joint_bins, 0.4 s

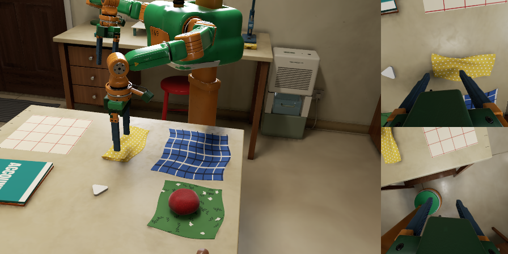R joints 105 47 -83 134 -80 90 -118, 300 -107 150, 18 9 -98, 43 -90 -1, 60. L joints 99 47 -111 67 104 -80 -27, 428 277 57, -2 -5 -100, -70 -71 5, 76. Torso joints 722. Camera 796 1087 583, -53 -70 -48, -81 58 5

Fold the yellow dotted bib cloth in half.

129 128 129 129 129 128 129 192 101 109 133 88 132 139 99 243 128
